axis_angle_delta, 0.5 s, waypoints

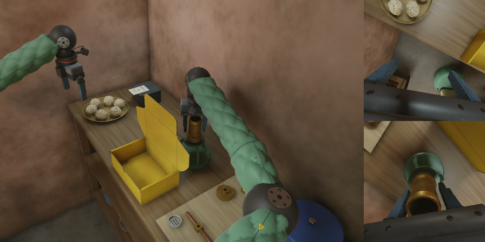R 885 200 146, -1 0 -100, -69 73 0, 60. L 641 602 248, 0 0 -100, 0 -100 0, 110. Base. Camera 208 -313 804, 61 52 -59, 66 -75 3

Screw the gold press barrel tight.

right position: 0.0 0.0 0.0; rotation: 0.00 0.00 1.00 62.3
left position: 0.0 0.0 0.0
base: 0.0 0.0 0.0
